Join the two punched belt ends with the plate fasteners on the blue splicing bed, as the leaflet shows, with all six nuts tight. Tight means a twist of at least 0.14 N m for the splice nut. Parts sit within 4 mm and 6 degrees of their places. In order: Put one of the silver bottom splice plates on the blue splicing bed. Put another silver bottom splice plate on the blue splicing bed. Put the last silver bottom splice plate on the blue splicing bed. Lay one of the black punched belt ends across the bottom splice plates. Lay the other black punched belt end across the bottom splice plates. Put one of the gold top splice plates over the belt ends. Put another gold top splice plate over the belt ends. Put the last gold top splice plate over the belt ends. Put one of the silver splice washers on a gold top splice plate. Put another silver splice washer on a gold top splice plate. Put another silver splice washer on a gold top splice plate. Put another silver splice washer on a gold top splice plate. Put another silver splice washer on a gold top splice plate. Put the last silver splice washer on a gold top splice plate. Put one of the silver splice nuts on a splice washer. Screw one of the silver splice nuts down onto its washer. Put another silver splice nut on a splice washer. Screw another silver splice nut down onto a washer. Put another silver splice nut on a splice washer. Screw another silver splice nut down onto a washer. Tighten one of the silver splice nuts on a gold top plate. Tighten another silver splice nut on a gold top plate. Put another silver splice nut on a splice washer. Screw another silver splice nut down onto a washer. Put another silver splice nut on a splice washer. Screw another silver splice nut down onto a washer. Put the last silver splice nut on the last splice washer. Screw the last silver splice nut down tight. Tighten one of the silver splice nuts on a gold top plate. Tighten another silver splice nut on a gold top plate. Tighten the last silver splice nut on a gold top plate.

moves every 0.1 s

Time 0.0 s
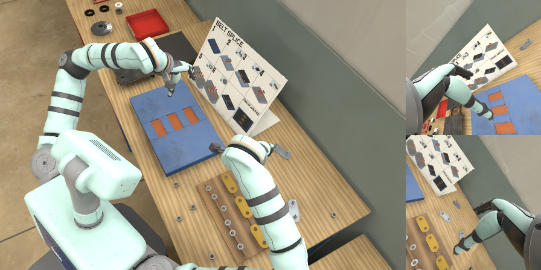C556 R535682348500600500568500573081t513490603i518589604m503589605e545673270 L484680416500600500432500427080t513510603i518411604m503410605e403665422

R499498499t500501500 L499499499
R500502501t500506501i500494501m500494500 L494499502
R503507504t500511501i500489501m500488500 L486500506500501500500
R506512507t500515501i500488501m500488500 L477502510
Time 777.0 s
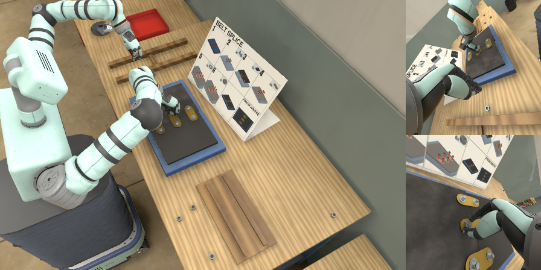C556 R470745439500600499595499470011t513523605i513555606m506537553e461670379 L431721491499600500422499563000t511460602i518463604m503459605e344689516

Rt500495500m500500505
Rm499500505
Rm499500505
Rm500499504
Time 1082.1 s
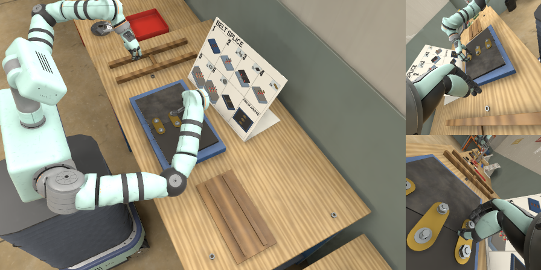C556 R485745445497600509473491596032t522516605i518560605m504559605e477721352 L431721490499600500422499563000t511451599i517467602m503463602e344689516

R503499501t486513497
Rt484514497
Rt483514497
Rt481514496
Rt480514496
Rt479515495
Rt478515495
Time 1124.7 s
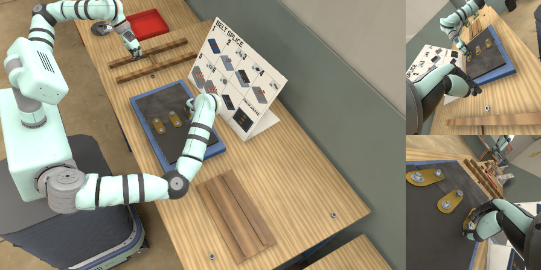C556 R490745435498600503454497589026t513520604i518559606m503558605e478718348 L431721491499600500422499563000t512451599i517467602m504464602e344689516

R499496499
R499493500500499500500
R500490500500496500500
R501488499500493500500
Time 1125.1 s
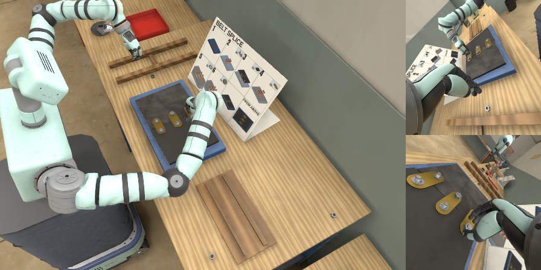C556 R490742435498600503450497587026t513520604i518559606m503558605e478717350 L431721491499600500422499563000t512451599i517467602m504464602e344689516

R501487499500491500500
R502488500500490499500
R501490500500490499500
R500493499500492500500
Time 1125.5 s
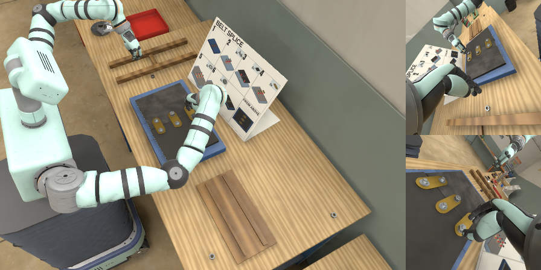C556 R491738436498600502438497578026t513520604i518559606m503558605e478713354 L431721491499600500422499563000t512451599i517467602m504464602e344689516

R500496499500495500500
R499498499
hold
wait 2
Rt500497501i499505501m500497498
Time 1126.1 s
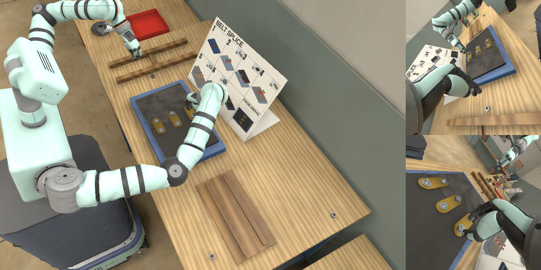C556 R491737436498600502436497577026t513520604i518559606m503558605e477712356 L431721491499600500422499563000t512451599i517467602m504464602e344689516

Rt500487502i498515502m500486488
Rt500477501i496524500m501480474
Rt501475499i496524497m502482466
Rt500480497i497516496m501492473
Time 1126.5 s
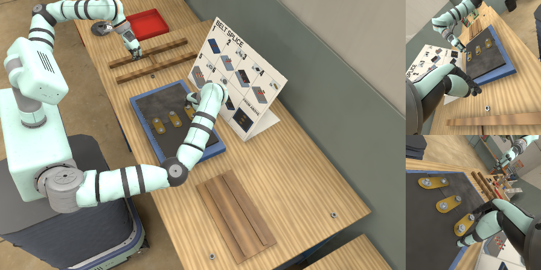C556 R491737436498600502436497577051t513497605i514584606m505537575e477712356 L431721491499600500422499563000t512451599i517467602m504464602e344689516

Rm501498483
hold
Rm500500496
Rt500502501i499497501
Rt500508501i499491500
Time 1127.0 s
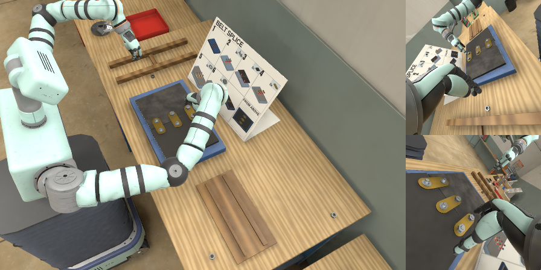C556 R491737436498600502436497577059t513490603i513585605m505537563e477712356 L431721491499600500422499563000t512451599i517467602m504464602e344689516

R500498498t500511501i500488500
Rt500512501
Rt500510500i500491500
Rt500507499i500488500
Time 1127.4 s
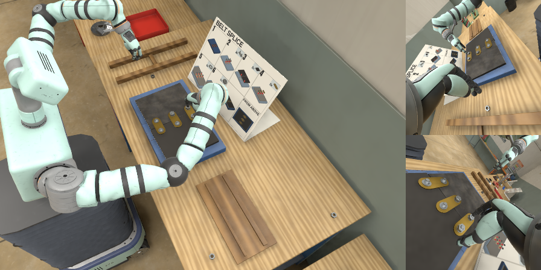C556 R492737436498600502436497577041t513502605i513573605m505537563e477712356 L431721491499600500422499563000t512451599i517467602m504464602e344689516

Rt500508499i500488500
Rt500509500i500490500
Rt500510500
Rt500510500
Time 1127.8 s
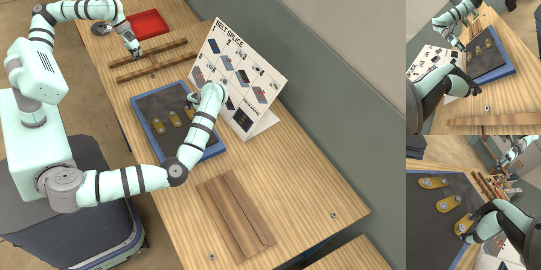C556 R492737436498600502436497577023t513513605i513560606m505537563e477712356 L431721491499600500422499563000t512451599i517467602m504464602e344689516

Rt500504500i500493499m500500499
Rt500500499i500499500
Rt500501500i500499500
Rt500503500i500503500
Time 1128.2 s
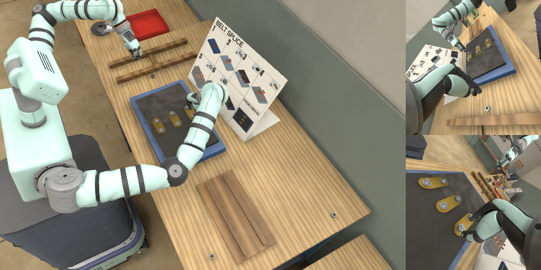C556 R492737436498600502436497577017t513517604i513557605m505537562e477712356 L431721491499600500422499563000t512451599i517467602m504464602e344689516

R499499499m500500501
R499501499
R499502498
R499502498
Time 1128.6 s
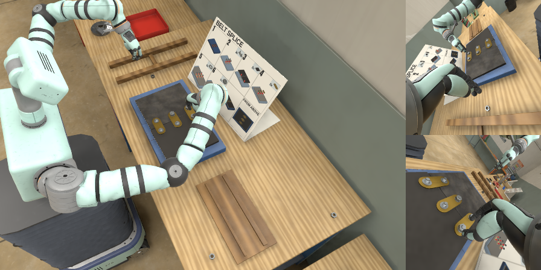C556 R491738436498600502436497577015t513520605i513559605m505537563e477712356 L431721491499600500422499563000t512451599i517467602m504464602e344689516

R500503498
R499504498
R499504498
R499505498
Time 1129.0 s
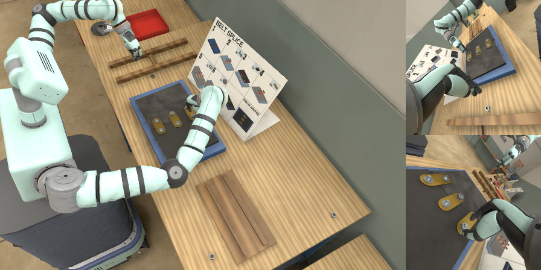C556 R492741435498600502436497577015t513520605i513559605m505537563e477714355 L431721491499600500422499563000t512451599i517467602m504464602e344689516

R499506499
R500505499
R500504498
R499503498
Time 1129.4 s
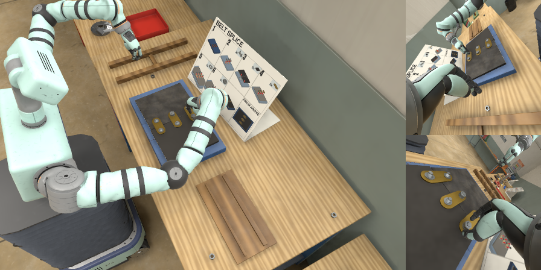C556 R492744435498600502436497577015t513520605i513559605m505537563e477716355 L431721491499600500422499563000t512451599i517467602m504464602e344689516

R499502498
hold
hold
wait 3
R500499499500501500500
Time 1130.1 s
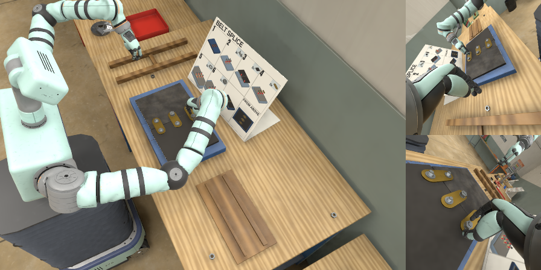C556 R492744435498600502436497577015t513520605i513559605m505537563e477716355 L431721491499600500422499563000t512451599i517467602m504464602e344689516

R500500498500502500500
R499500498
hold
hold
Rt500505500i500496500
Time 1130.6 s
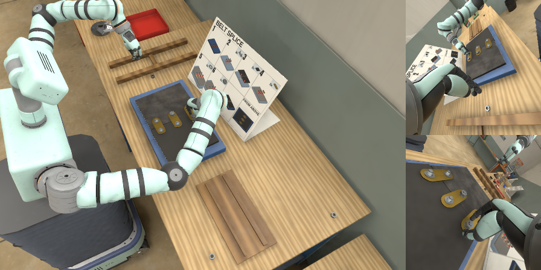C556 R492745435498600502437497578015t513520605i513559605m505537563e477716355 L431721491499600500422499563000t512451599i517467602m504464602e344689516

hold
Rt500505500i500495500
Rt500504500i500495500
Rt500504500i500497500
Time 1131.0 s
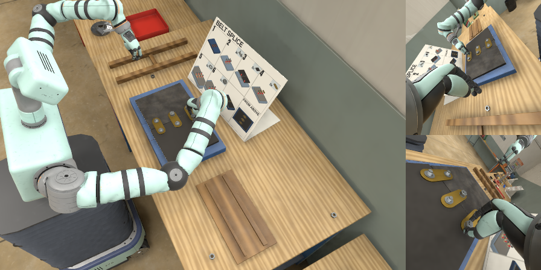C556 R492745435498600502437497578007t513526605i513554606m505537563e477717355 L431721491499600500422499563000t512451599i517467602m504464602e344689516

Rt500504500i500501500
Rt500502499i500497499
Rt500507497i501490497m500500498
Rt501512496i502484495m500500497
Rt501514495i503482494
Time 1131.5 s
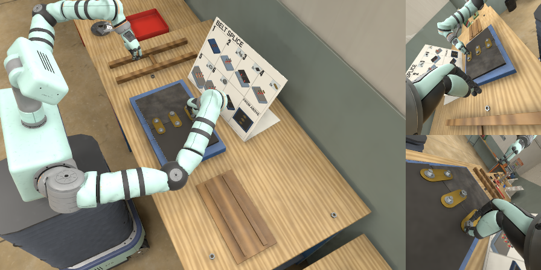C556 R492745435498600502437497578001t513530603i513551605m505537561e477717355 L431721491499600500422499563000t511451599i517467602m504464602e344689516

Rm500500497
Rt501512496m500500497
hold
Rm500500497
hold
